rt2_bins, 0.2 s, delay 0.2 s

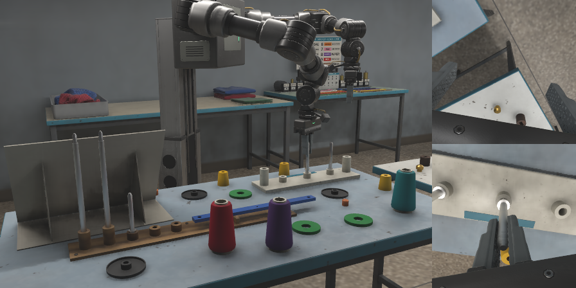R 447 -98 120, 0 0 -100, -41 -91 -1, 11. L 573 263 273, 0 0 -100, 0 100 0, 110. Camera 649 -1589 485, -34 91 -22, 94 35 -2

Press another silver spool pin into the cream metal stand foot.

0 128 128 126 128 128 128 255 128 128 128 128 128 128 0
